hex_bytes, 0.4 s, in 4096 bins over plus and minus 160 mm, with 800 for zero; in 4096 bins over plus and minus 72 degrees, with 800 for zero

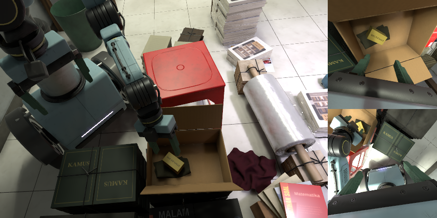R -259 326 288, 0 100 0, -69 0 -72, 110. L -55 582 246, 23 89 -39, 90 -34 -26, 65. Camera 979, -9 82 57, 99 11 0

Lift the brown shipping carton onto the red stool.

8008008008008008000007B15D75E19327C9601A71
